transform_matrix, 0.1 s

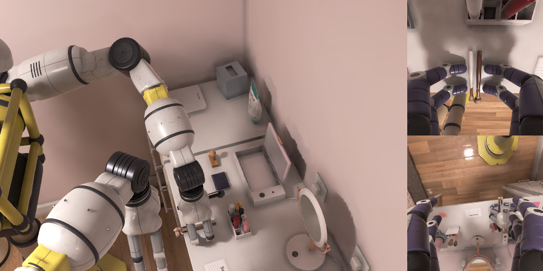R 550 -290 1087, 0 0 -100, -7 100 0, 202, tips 29 -117 235, 29 116 235, -29 116 235, -29 -116 235. L 681 -82 758, 0 0 -100, 17 -99 0, 40, tips 29 33 211, 29 -33 210, -29 -33 210, -29 33 211. Camera 736 -968 2301, 0 66 -75, 99 -9 -7
right matrix: -0.998 -0.065 0.000 0.550 -0.065 0.998 0.000 -0.290 0.000 0.000 -1.000 1.087; gripper: 0.202; thumb: 0.029 -0.117 0.235; index: 0.029 0.116 0.235; middle: -0.029 0.116 0.235; ring: -0.029 -0.116 0.235
left matrix: 0.985 0.172 0.004 0.681 0.172 -0.985 0.000 -0.082 0.004 0.001 -1.000 0.758; gripper: 0.040; thumb: 0.029 0.033 0.211; index: 0.029 -0.033 0.210; middle: -0.029 -0.033 0.210; ring: -0.029 0.033 0.211

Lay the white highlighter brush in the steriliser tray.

left matrix: 0.985 0.172 0.004 0.681 0.172 -0.985 0.001 -0.082 0.004 0.000 -1.000 0.758; gripper: 0.034; thumb: 0.029 0.027 0.211; index: 0.029 -0.028 0.210; middle: -0.029 -0.028 0.210; ring: -0.029 0.028 0.211
